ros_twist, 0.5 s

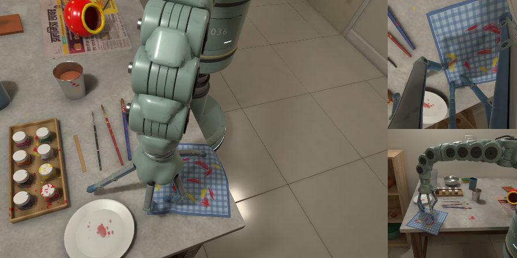R 562 -345 772, 0 0 -100, 100 3 0, 40, tips 0 -26 191, 138 -45 165, 15 21 192, -16 22 192, -137 -44 167. Camera 795 -426 1368, -51 31 -80, 36 92 13

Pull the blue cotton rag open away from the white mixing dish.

twist: {linear: {x: -0.021, y: 0.091, z: 0.056}, angular: {x: 0.00, y: 0.00, z: -0.36}}
gripper: {position: 0.061}
thumb: {thumb_x: 0.000, thumb_y: -0.011, thumb_z: 0.000}
index: {index_x: 0.000, index_y: 0.000, index_z: 0.000}
middle: {middle_x: 0.007, middle_y: 0.010, middle_z: 0.000}
ring: {ring_x: -0.004, ring_y: 0.008, ring_z: 0.000}
little: {little_x: 0.000, little_y: 0.000, little_z: 0.000}
